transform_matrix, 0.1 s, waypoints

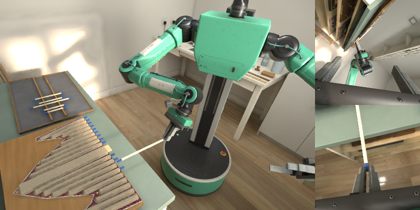R 588 -80 69, 44 -23 -87, -45 -89 0, 7. L 566 338 126, 26 -96 -8, 57 8 82, 110. Base. Camera 1128 102 628, -75 -33 -57, -46 89 8
right matrix: 0.773 -0.453 0.444 0.588 -0.390 -0.892 -0.229 -0.080 0.500 0.004 -0.866 0.069; gripper: 0.007
left matrix: 0.784 0.566 0.256 0.566 0.256 0.081 -0.963 0.338 -0.566 0.821 -0.081 0.126; gripper: 0.110
base: 0.000 0.000 0.000

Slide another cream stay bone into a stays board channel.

right matrix: 0.772 -0.455 0.444 0.590 -0.394 -0.891 -0.228 -0.082 0.499 0.001 -0.867 0.056; gripper: 0.000
left matrix: 0.784 0.566 0.256 0.566 0.257 0.080 -0.963 0.336 -0.565 0.821 -0.082 0.127
base: 0.000 0.001 0.001
